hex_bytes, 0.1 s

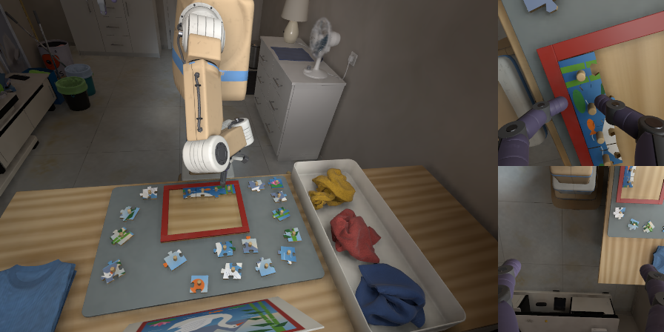R -390 189 858, 0 100 0, 19 0 -98, 126, tips 0 -74 146, 0 74 147. L -26 729 697, 1 100 1, -4 1 -100, 28, tips 0 23 146, 0 -22 146. Base. Camera 805, 7 68 73, 100 -10 0

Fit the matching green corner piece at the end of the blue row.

8008008008008008000008008008008008008008717CE8037FB8048E9C61800800800800800800800800800
